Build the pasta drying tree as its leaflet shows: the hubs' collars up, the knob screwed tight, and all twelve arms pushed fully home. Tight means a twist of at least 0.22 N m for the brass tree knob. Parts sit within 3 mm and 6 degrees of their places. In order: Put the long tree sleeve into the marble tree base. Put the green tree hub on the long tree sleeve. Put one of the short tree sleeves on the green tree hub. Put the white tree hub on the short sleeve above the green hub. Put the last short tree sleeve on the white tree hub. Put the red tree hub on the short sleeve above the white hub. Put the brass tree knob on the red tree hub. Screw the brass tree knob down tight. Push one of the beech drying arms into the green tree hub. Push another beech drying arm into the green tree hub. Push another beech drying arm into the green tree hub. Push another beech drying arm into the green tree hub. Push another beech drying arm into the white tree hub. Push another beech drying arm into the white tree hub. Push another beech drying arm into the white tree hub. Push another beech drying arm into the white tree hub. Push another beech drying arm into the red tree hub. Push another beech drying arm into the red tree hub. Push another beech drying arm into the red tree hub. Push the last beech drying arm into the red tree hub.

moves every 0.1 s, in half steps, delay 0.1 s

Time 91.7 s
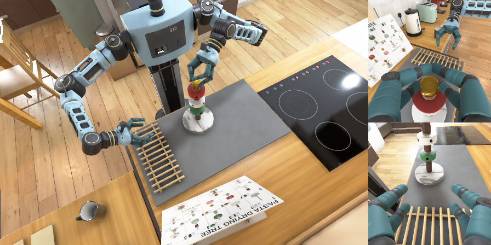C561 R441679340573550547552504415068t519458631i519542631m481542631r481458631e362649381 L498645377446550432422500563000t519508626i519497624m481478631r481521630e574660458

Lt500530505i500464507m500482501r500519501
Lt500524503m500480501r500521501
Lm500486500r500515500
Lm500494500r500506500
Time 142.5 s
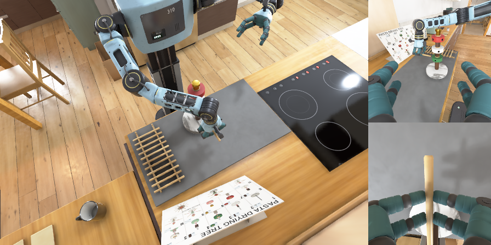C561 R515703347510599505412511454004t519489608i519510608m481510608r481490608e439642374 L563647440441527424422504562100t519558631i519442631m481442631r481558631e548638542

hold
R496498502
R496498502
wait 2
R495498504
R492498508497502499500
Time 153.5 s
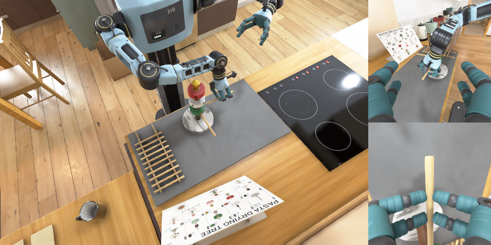C561 R530703392514595472542469415005t519490608i519511608m481511608r481490608e451640382 L563647440441527424422504562100t519558631i519442631m481442631r481558631e548638542

hold
R496498500
hold
hold
R496498502r500505497
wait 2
R494498500
R489498500
R484498498
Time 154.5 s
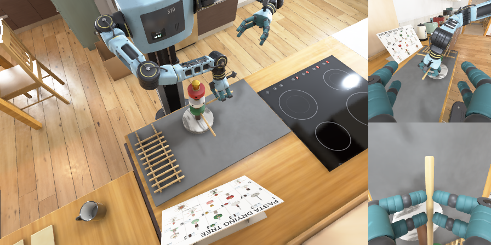C561 R530702392514595472542469415005t519490608i519511608m481511608r481490608e450640382 L563647440441527424422504562100t519558631i519442631m481442631r481558631e548638542

R480498493
R475498491e485492485
R471498488
R471500488
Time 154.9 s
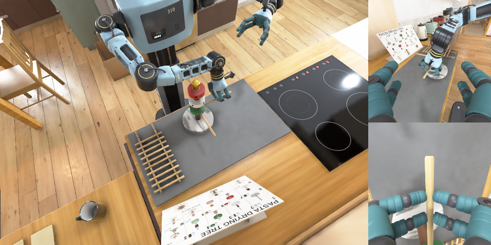C561 R527702391514595472542469415005t519490608i519511608m481511608r481490608e447639379 L563647440441527424422504562100t519558631i519442631m481442631r481558631e548638542

R473500488
R476498490
R481498491
R485498495
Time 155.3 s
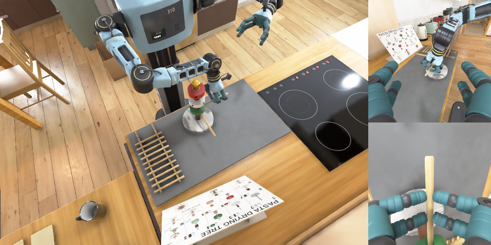C561 R523702389514595472542469415005t519490608i519511608m481511608r481490608e444639377 L562647440441527424422504562100t519558631i519442631m481442631r481558631e548638542

Rt500502499i500496497m500496497r500504497
Rt500501500i500499499m500499499r500501499
R496500502t500499500i500501500m500501500r500499500
Rt500497500i500503500m500503500r500497500
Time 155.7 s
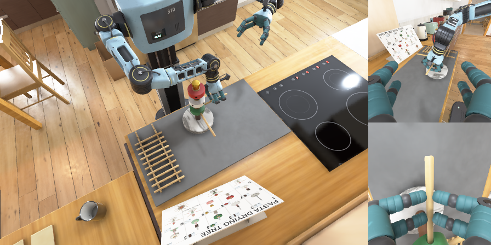C561 R522702389514595472542469415005t519490608i519511608m481511608r481490608e443639376 L563647440441527424422504562100t519558631i519442631m481442631r481558631e548638542

Rt500495500i500505500m500505500r500495500
R498498501t500492500i500508500m500507500r500492500
Ri500505501m500505501r500494501
Rt500496501i500503501
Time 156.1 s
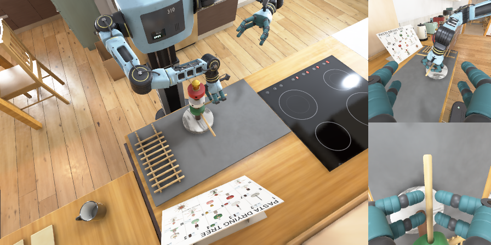C561 R522702389514595472542469415015t519485608i519516608m481516608r481485608e444639376 L562647440441527424422504562100t519558631i519442631m481442631r481558631e548638542

hold
R493490505
R487472514
R474462531500498500500t500501500i500499500m500499500r500501500
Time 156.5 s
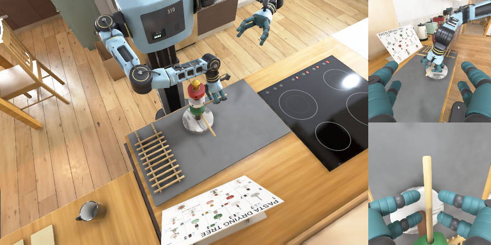C561 R522702389514595472542469415022t519480609i519519609m481519609r481481609e444639376 L563647440441527424422504562100t519558631i519442631m481442631r481558631e548638542

R461466547503496501500t500503498i500495498m500495498r500505498
R441488562505494502500t500501499i500498499m500498499r500502499
R422512572507492501500t500504498i500495497m500495497r500505497e468512485
R396532568508494503500t500501500i500499500m500499500r500501500e450518480
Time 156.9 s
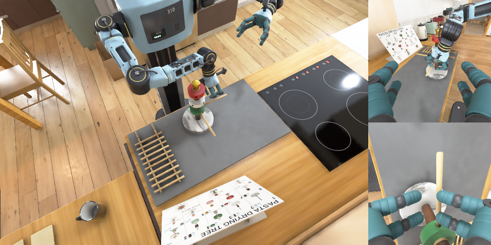C561 R517697395515595473544470415017t519482608i519516608m481516608r481484608e441638375 L563647440441527424422504562100t519558631i519442631m481442631r481558631e548638542

R371542555510500502500t500503499i500496499m500496499r500504499
R356544530512506502500t500500501i500500501m500500501r500500501
R350542505512508502500i500502502m500502502r500498502
R350538474507508501500e359504471
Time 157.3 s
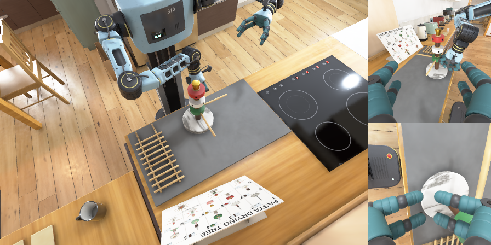C561 R499703404515596478545473415012t519485608i519513607m481513607r481487607e430642370 L563647440441526424422504562100t519558631i519442631m481442631r481558631e548638542

R351534446505506502500t500500501e343486478
R356530422e333472490
R361526407502502504500e327464506
R367522396499500503500e330458524
